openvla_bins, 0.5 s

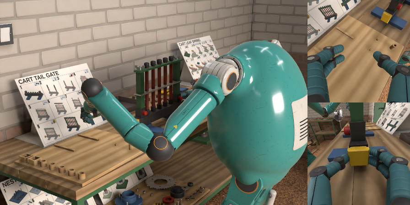R 143 2 2222, -58 35 -73, -81 -16 56, 34, tips 0 -26 145, 12 25 146, -12 26 146. L -205 60 1684, 0 45 89, 100 1 0, 60, tips 0 39 145, 12 -38 146, -12 -38 146. Base. Camera 1523, -1 -96 -28

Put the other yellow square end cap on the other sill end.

125 130 124 128 128 128 40 128 128 128 128 128 128 128 128 128 128 128 128 128 128 128 121 128 128 128 128 128 128 128 128 128 128 128 128
